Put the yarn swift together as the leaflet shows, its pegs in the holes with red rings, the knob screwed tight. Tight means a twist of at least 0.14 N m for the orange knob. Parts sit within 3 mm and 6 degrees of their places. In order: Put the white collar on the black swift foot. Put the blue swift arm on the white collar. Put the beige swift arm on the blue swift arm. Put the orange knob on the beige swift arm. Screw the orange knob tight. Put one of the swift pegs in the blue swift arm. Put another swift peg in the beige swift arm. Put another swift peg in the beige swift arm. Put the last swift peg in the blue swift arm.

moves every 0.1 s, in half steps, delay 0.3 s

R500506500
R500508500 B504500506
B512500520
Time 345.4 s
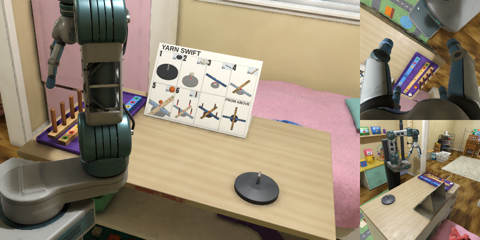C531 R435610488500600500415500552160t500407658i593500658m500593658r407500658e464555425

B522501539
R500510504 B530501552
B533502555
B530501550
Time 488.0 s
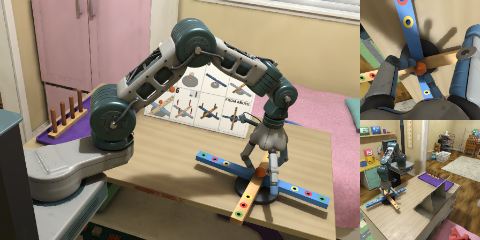C531 R574673472499600500599501513037t500472657i624500638m500528658r376500638e512575461

R500508502500454500500
R500508500500478500500
hold
hold
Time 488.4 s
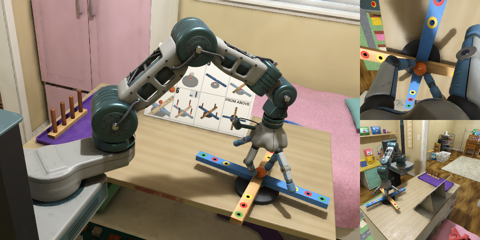C531 R573673472499600499584501555037t500472657i624500638m500528658r376500638e512574460

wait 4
Rt500505500m500494500
hold
Rt500505500m500494500
hold
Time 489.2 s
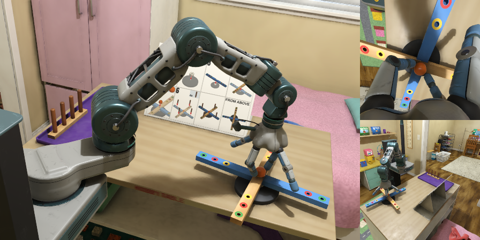C531 R574673472499600499581501559037t500472657i624500638m500528658r376500638e512574460

Rt500503498i499500500m500494497r501500501
R500508502t500506497i496500503m500490495r504500503
Ri493500506m500490495r507500506
Rt500506498i493500505m500490496
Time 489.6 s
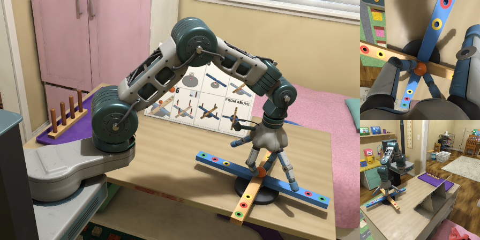C531 R573673472499600499581501559029t500476658i624500638m500524659r376500638e512574460

Ri493500505r507500505
Ri493500505r507500505
Ri493500505r507500505
Ri493500505r507500505
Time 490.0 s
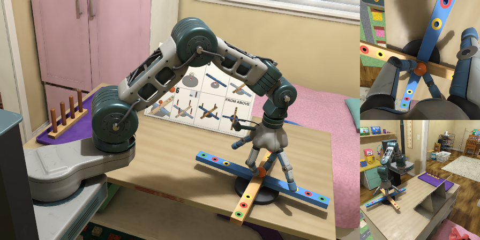C531 R574673472499600499581501559027t500477657i617500644m500523657r382500643e512574460

Ri493500505r507500504
Ri493500504r507500504
Ri493500504r507500504
Ri492500504
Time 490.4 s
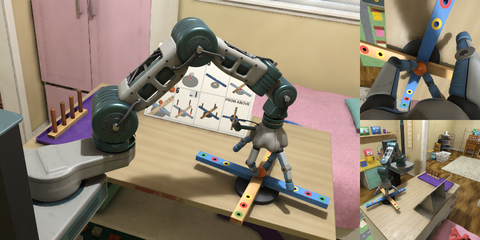C531 R574673472499600499581501559027t500477657i609500649m500523658r390500649e512574460

Rr505500503
Ri495500503r505500503
hold
hold
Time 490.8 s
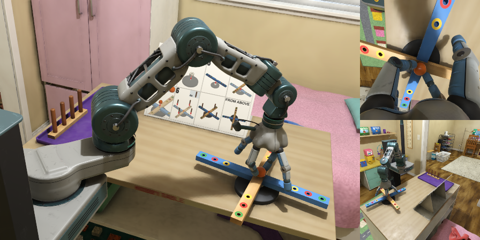C531 R574673472499600499581501559027t500477657i601500654m500523658r398500653e512574460

hold
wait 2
R500508500500516500500
R500508500500548500500
R500506500500572500500
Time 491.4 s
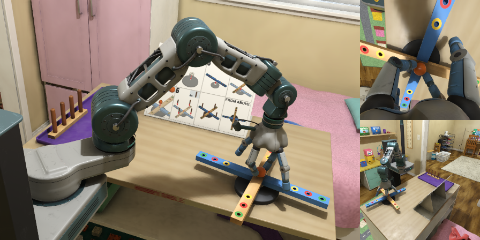C531 R574673472499600499581501559027t500477657i597500656m500523658r402500656e512574460

R500506500500580500500
R500508500500580500500
R500508500500580500500
R500508500500580500500
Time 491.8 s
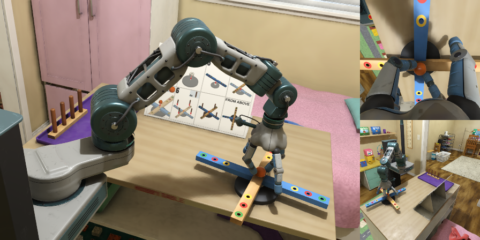C531 R574673472499600499597501524027t500477657i597500656m500523658r402500656e512575461

R500508500500580498500
R500508500500580498500
R500508500500580500500
R500508500500580500500
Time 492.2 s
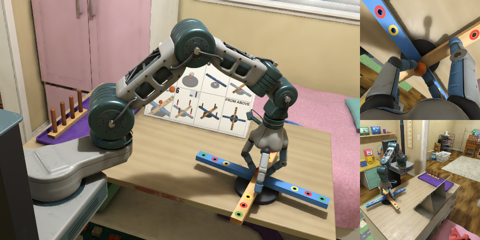C531 R574673472499600500594501465027t500477657i597500656m500523658r402500656e511576462

R500508500500580500500
R500508500500578500500
R500508500500578500500
R500508500500580500500
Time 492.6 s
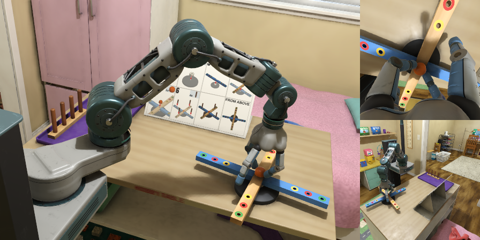C531 R574673472499600501558501418027t500477657i597500656m500523658r402500656e511576463

R500508500500580500500
R500508500500580500500
R500508500500580500500
R500508500500580500500
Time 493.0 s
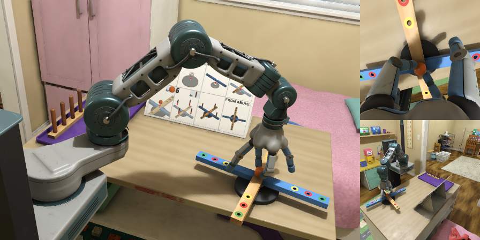C531 R574673472499600501502501400027t500477657i597500656m500523658r402500656e510577463

R500508500498580500500
R500508500498578500500
R500508500500560500500
R500508500500530500500
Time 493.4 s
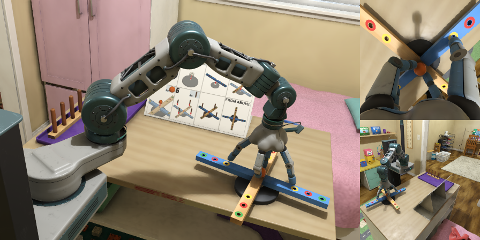C531 R574673472500600501445501416027t500477657i597500656m500523658r402500656e509578464

hold
hold
R500502500500500500500t500504498m500492496r501500500
Rt500501499m500497499r501500500
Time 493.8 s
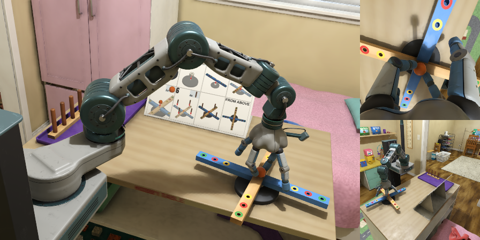C531 R574673472500600501419501441027t500477657i597500656m500523658r402500656e508578465

Rt500499500m500501500r499500500
Rt500496500m500504500r499500500
Rt500494500m500506500
Rt500496500
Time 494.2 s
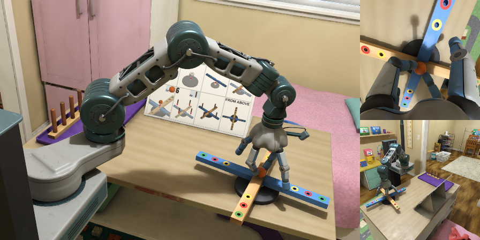C531 R573673472500600501419501441026t500478657i597500656m500523657r403500656e508578465

Ri510500495r491500495
Ri515500491r485500491
Ri519500488r480500487
Ri517500488r484500489
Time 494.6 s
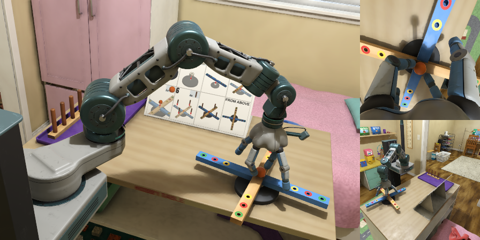C531 R574673472500600501419501441037t500472657i598500656m500528657r402500656e508578465

Ri513500490r488500491
Ri508500493r493500494
hold
Rr498500498
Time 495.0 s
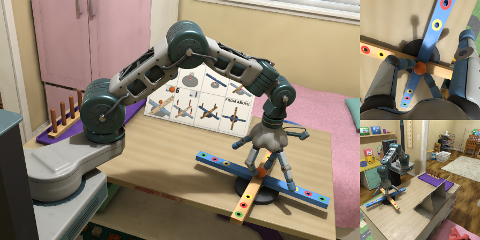C531 R574673472500600501419501441037t500472657i618500644m500529658r382500643e508578465

Ri501500499
Ri501500499r499500499
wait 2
R500508500500486500500
R500508500500462500500
R500508500500444500500
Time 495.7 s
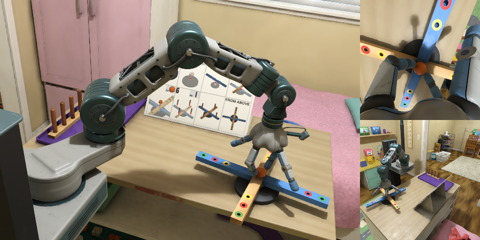C531 R574673472500600501419501441037t500472657i624500638m500529658r376500638e508578465

R500508500500438500500
R500508500500438500500
R500508500500438500500
R500508500500438500500
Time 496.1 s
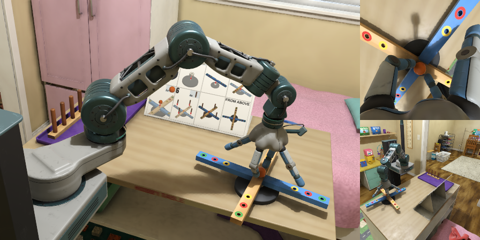C531 R574673472500600501441501419037t500472657i624500638m500529658r376500638e509578465

R498506500500438500500
R498506500500440500500
R500508500500440500500
R500510500500438500500
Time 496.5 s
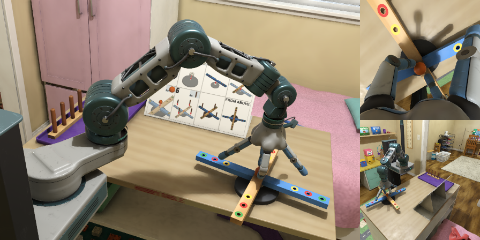C531 R574673472500600501484501401038t500472657i624500638m500529658r376500638e509577464

R500508500500438500500
R502506500500440500500
R502508500500438500500
R500508500500438500500
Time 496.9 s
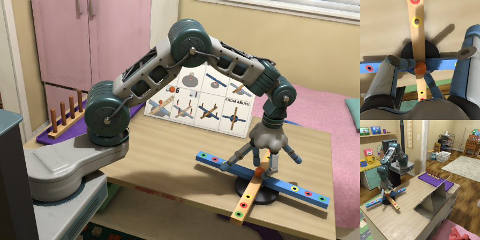C531 R573673472500600500530501404038t500472657i624500638m500529658r376500638e510576463

R500508500500440500500
R500508500500440500500
R500508500500438500500
R500508500500438500500
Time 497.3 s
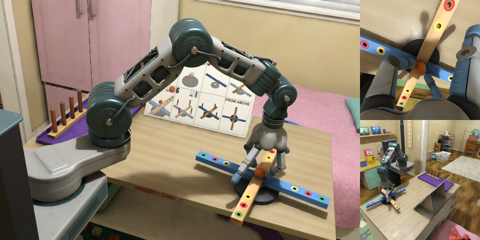C531 R574673472500600500569501428038t500472657i624500638m500529658r376500638e510576463

R500508500500438500500
R500508500500440502500
R500508500500440502500
R500508500500438500500
